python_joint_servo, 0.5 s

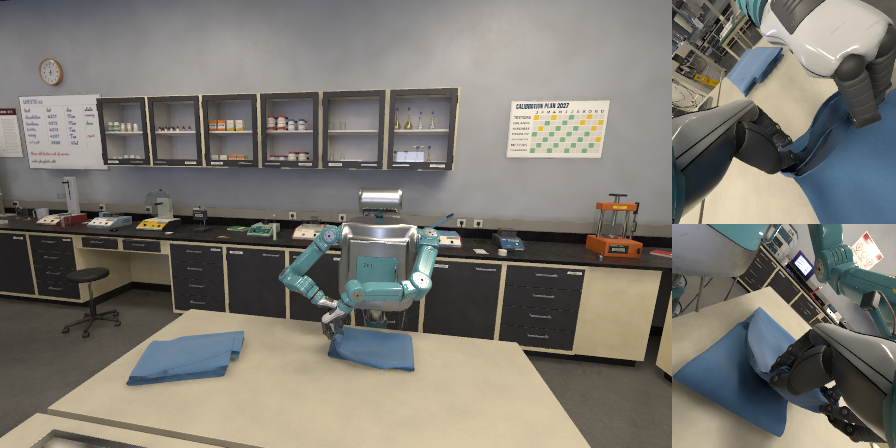R joints 12 44 -20 121 -96 72 128, 336 -149 106, 2 23 -97, 6 97 23, 3, tips 15 34 125, 23 50 126, 4 53 126. L joints 66 -7 -72 66 -117 66 162, 447 -153 106, -2 11 -99, -13 99 11, 0, tips 15 -32 124, 21 -45 124, 7 -45 124. Torso joints 339. Base. Camera 1591 50 778, -97 -17 -18, -17 98 1
right.servo_j([0.215, 0.763, -0.350, 2.114, -1.679, 1.257, 2.241])
right.gripper.move(0.003)
right.move_thumb(0.015, 0.034, 0.125)
right.move_index(0.023, 0.050, 0.126)
right.move_middle(0.004, 0.053, 0.126)
left.servo_j([1.156, -0.123, -1.252, 1.149, -2.037, 1.160, 2.832])
left.gripper.move(0.000)
left.move_thumb(0.015, -0.032, 0.124)
left.move_index(0.021, -0.045, 0.124)
left.move_middle(0.007, -0.045, 0.124)
torso.move(0.339)
base.move(0.000, 0.000, 0.000)

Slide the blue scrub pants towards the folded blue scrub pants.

right.servo_j([0.099, 0.778, -0.291, 1.977, -1.577, 1.200, 1.996])
right.gripper.move(0.000)
right.move_thumb(0.018, 0.066, 0.111)
right.move_index(0.019, 0.032, 0.116)
right.move_middle(0.004, 0.042, 0.120)
left.servo_j([1.210, -0.259, -1.448, 0.889, -1.917, 0.991, 2.814])
left.move_thumb(0.018, -0.063, 0.112)
left.move_index(0.018, -0.029, 0.116)
left.move_middle(0.005, -0.039, 0.120)
